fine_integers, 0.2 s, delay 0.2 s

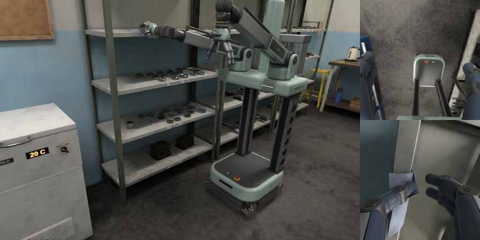R 706 -487 1378, 8 -100 3, 27 5 96, 16, tips 0 -17 145, 12 16 147, -12 16 146. L 683 170 1261, 0 0 -100, 0 -100 0, 126, tips 0 75 145, 12 -74 147, -12 -74 147. Camera 1621 976 1442, -60 -70 -38, -77 64 2
70637,-48680,137758,15173,2783,-1538,1593,0,-1692,14546,1152,1598,14678,-1151,1623,14645,68313,16997,126105,-31414,1,12,12610,0,7515,14544,1152,-7409,14652,-1151,-7409,14653

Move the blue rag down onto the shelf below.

71112,-48710,137543,15175,2797,-1556,663,0,-1216,14550,1152,1128,14643,-1152,1126,14645,68308,16999,126109,-31413,0,2,12610,0,7515,14544,1151,-7409,14652,-1152,-7409,14652
